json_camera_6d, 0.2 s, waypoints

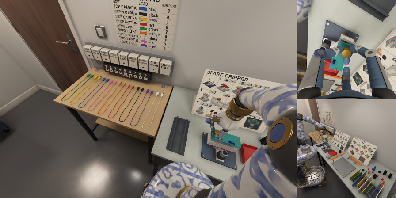R 343 164 593, 0 67 74, 45 -67 60, 21, tips 0 -18 146, 16 8 146, -16 9 146. Base. Camera 1478, 0 -67 -75
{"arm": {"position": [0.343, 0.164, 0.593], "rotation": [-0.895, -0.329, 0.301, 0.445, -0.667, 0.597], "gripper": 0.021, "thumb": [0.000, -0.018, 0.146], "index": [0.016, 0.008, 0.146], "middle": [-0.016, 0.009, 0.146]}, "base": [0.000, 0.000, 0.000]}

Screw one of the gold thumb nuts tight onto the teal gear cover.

{"arm": {"position": [0.344, 0.164, 0.593], "rotation": [-0.610, -0.587, 0.532, 0.793, -0.454, 0.407], "gripper": 0.006, "thumb": [0.000, -0.011, 0.143], "index": [0.004, 0.005, 0.141], "middle": [-0.009, 0.004, 0.142]}, "base": [0.000, 0.000, 0.000]}
